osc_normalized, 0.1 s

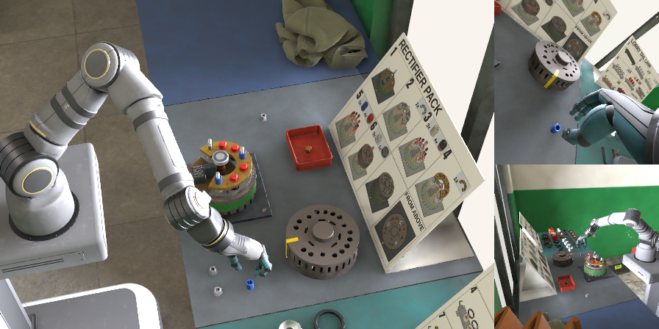R 452 -253 69, -1 1 -100, 93 -38 -1, 24, tips 13 21 104, 20 58 105, 5 58 105. Base. Camera 315 -1001 1279, 12 64 -76, 98 -21 -2

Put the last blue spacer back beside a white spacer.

[0.001, 0.000, -0.035, 0.000, 0.000, 0.000, 0.40, 0.000, 0.000, 0.000, 0.000, 0.000, 0.000, 0.000, 0.000, 0.000, 0.000, 0.000, 0.000]
